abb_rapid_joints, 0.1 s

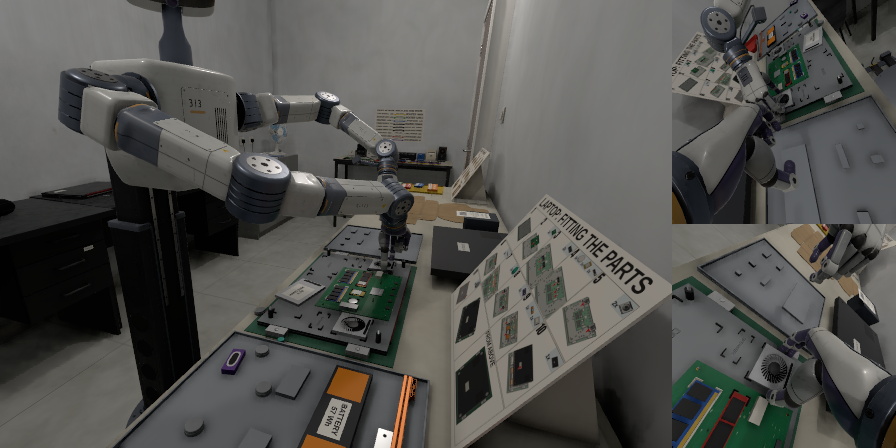R joints 67 -2 -83 54 91 -56 -45, 553 154 18, -1 -5 -100, -4 100 -5, 65, tips 15 7 125, 24 87 125, 6 86 125, -10 43 56, -22 42 51. L joints 107 67 -132 96 -46 44 107, 495 323 91, 0 0 -100, -27 96 0, 34, tips 15 -13 109, 15 -80 110, 6 -44 75, -10 -40 66, -21 -39 60. Torso joints 712. Base. Camera 693 -665 380, -32 90 -30, 94 34 3
T_ROB_R: MoveAbsJ [66.9,-2.1,-83.5,53.9,90.8,-56.2,-44.6], vmax, fine, tool0;
T_ROB_R: g_MoveTo 64.8;
T_ROB_R: Set_thumb [14.8,6.6,124.6];
T_ROB_R: Set_index [24.2,86.8,125.3];
T_ROB_R: Set_middle [6.3,86.1,125.1];
T_ROB_R: Set_ring [-9.8,43.2,55.6];
T_ROB_R: Set_little [-21.6,41.7,50.7];
T_ROB_L: MoveAbsJ [106.6,67.2,-131.6,96.0,-45.7,44.5,106.8], vmax, fine, tool0;
T_ROB_L: g_MoveTo 33.8;
T_ROB_L: Set_thumb [15.2,-13.2,109.4];
T_ROB_L: Set_index [15.2,-80.2,110.3];
T_ROB_L: Set_middle [5.8,-43.7,74.7];
T_ROB_L: Set_ring [-10.2,-40.0,65.7];
T_ROB_L: Set_little [-21.3,-39.3,59.5];
Set_torso [711.9];
Set_base [0.0,0.0,0.0];

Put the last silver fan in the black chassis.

T_ROB_R: MoveAbsJ [67.0,-2.1,-83.4,54.1,90.8,-56.3,-44.5], vmax, fine, tool0;
T_ROB_R: g_MoveTo 67.4;
T_ROB_R: Set_thumb [15.8,4.8,124.6];
T_ROB_R: Set_index [24.1,87.1,125.3];
T_ROB_R: Set_middle [6.2,86.5,125.2];
T_ROB_R: Set_ring [-10.0,43.5,55.4];
T_ROB_R: Set_little [-21.2,41.7,50.7];
T_ROB_L: g_MoveTo 33.4;
T_ROB_L: Set_thumb [15.0,-13.3,109.0];
T_ROB_L: Set_index [15.2,-79.9,109.7];
T_ROB_L: Set_middle [5.7,-43.8,74.7];
T_ROB_L: Set_ring [-10.3,-39.9,65.7];
T_ROB_L: Set_little [-21.4,-39.1,60.1];
